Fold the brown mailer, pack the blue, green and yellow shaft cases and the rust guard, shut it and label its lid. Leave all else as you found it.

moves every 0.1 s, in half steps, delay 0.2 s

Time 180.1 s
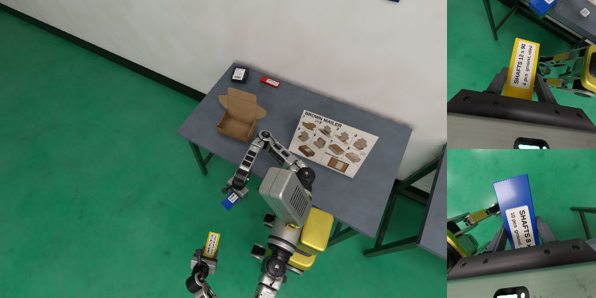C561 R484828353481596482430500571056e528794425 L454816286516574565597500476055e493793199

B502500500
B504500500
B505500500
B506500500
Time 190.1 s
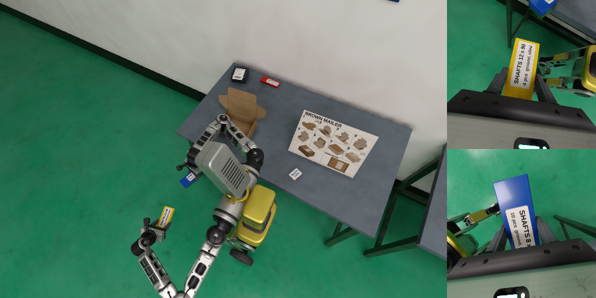C561 R424828387480596482432499574056e470794456 L392816320518574564596500473055e428793232

B509500499
B510500499
B511500500
B511500500
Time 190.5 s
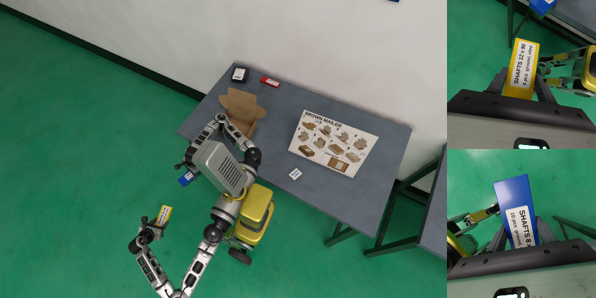C561 R421828388480596482433499574056e468794458 L388816322518574564596500473055e425793233

B510500499
B509500499
B508500499
B508500500
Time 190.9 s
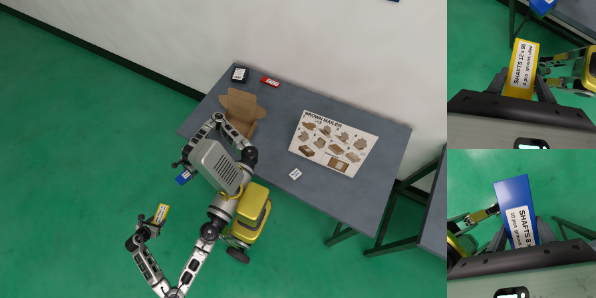C561 R417828391480596482433500574056e464794460 L384817325518574564596500473055e420793236

B507500500
B505500500
B503500499
hold
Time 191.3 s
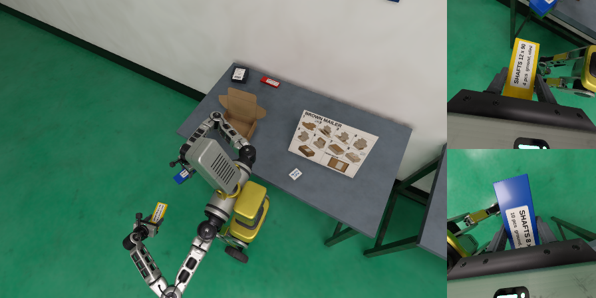C561 R414828392480596482433500574056e461794462 L381817326518574564596500473055e417793237

B501500500
B502500500
B503500500
B504500500
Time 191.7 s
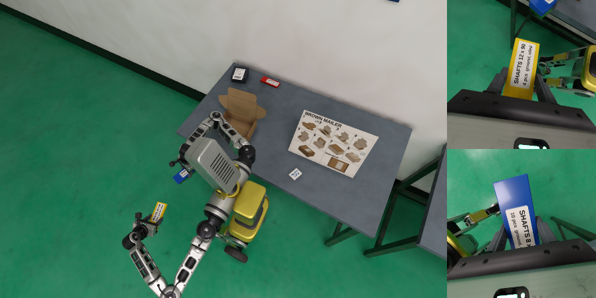C561 R413828393480596483433499574056e460794462 L381816327518574564596500473055e416793238

B506500500
B507500499
B508500499
B510500499
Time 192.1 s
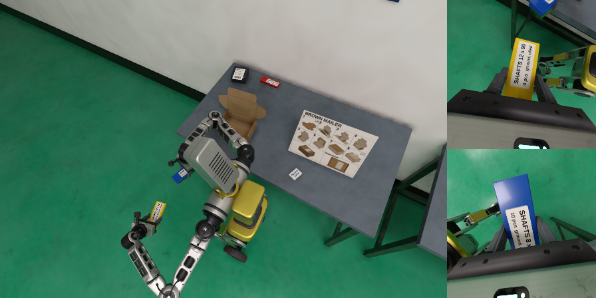C561 R412828394480596483433499574056e459794463 L379816328518574564596500473055e415793239

B511500500
B512500500
B513500499
B514500499
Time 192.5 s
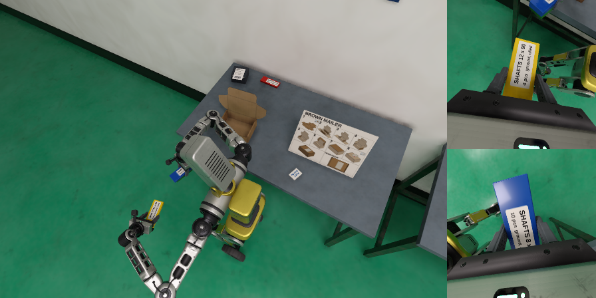C561 R408828396480596483433500574056e455794465 L375817330518574564596500472055e411793241

B515500499
B516500499
B516500499
B517500499
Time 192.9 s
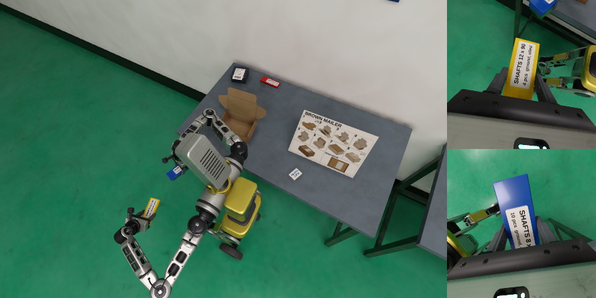C561 R402828399480596483433499574056e450794468 L370816333519574564596500472055e405793244

B517500499
B517500499
B517500499
B518500499
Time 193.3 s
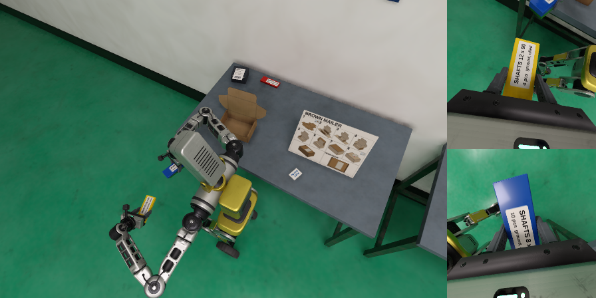C561 R396828403480596483433500575056e444794471 L363817337519574564596500472055e399793247

B517500498
B517500498
B517500499
B516500499
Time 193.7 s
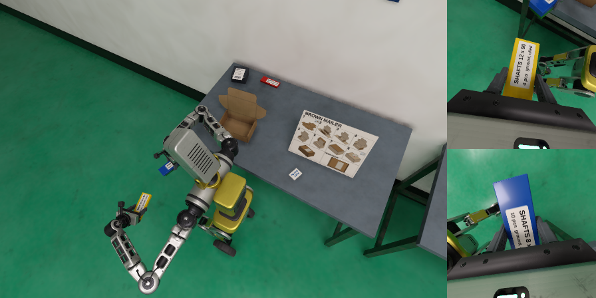C561 R390828407480596483434500575056e438794475 L356817341519574564596500471055e392793251

B515500499
B514500499
B514500499
B513500499
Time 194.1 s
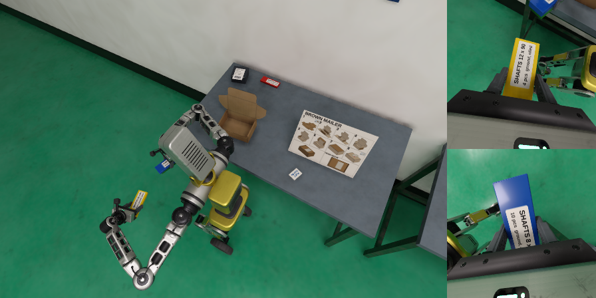C561 R384828410480596483434499575056e432794478 L350816345519574564596500471055e385793255

B512500500
B511500500
B509500499
B508500499
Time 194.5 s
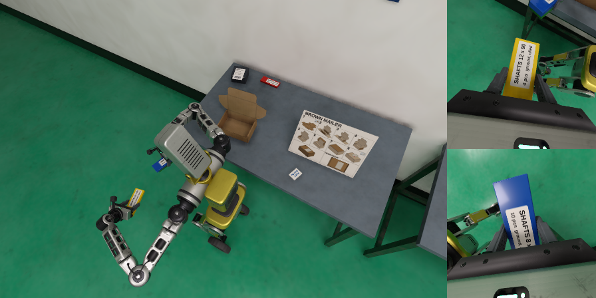C561 R379828413480596483434500575056e428794481 L345816347519574564596500471055e380793258

B507500500
B505500500
B504500500
hold
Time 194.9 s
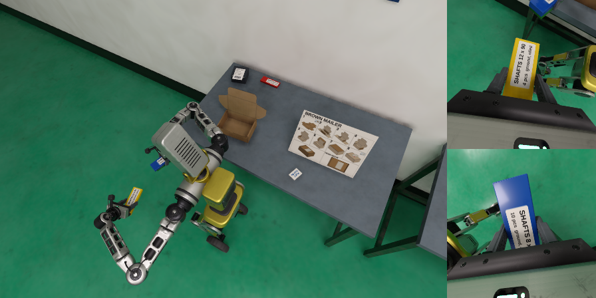C561 R376828415480596483434500575056e425794483 L342817349519574564596500471055e376793259

hold
B500500498
B501500496
B501500494
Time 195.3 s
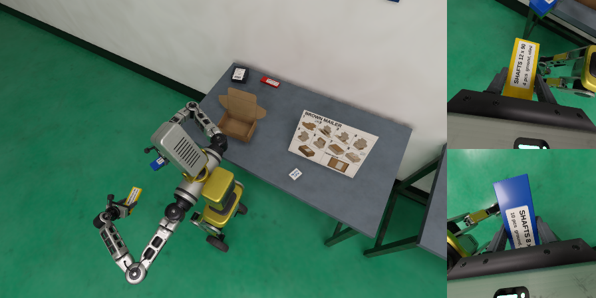C561 R376828415480596483434500575056e424794483 L342817350520574564596500471055e376793260

B502500491
B502500489
B502500487
B502500486
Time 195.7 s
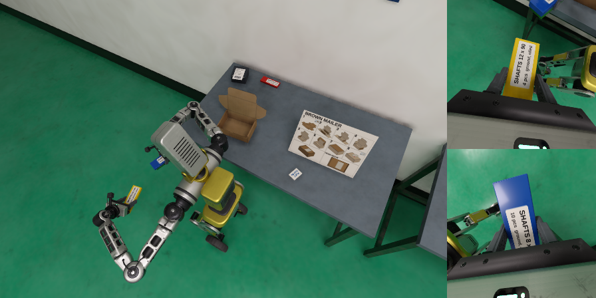C561 R376828417479596483436499577056e425794484 L341816352521574564595500469055e373793262

B502500485
B503500484
B503500483
B503500483
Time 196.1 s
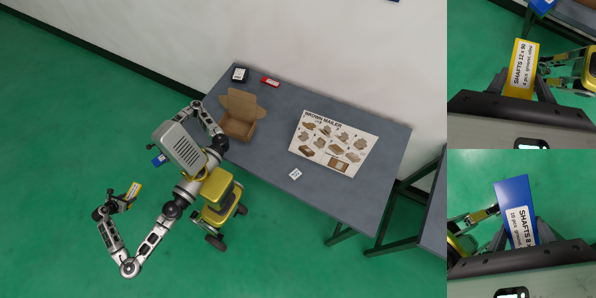C561 R378828420479596484439499579056e429794485 L340816357524574563594500465055e368793265

B502500483
B502500484
B502500485
B502500487
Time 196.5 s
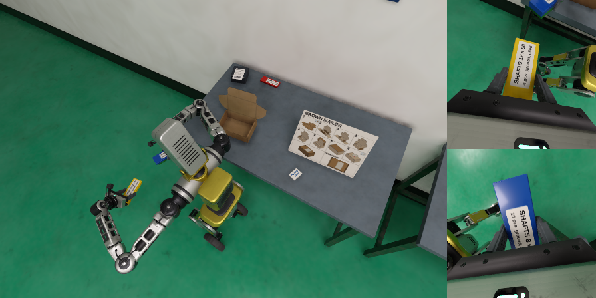C561 R379828425478596485443500583056e434794487 L338817364527574561592500460055e362793270

B502500489
B502500491
B501500493
B500500496
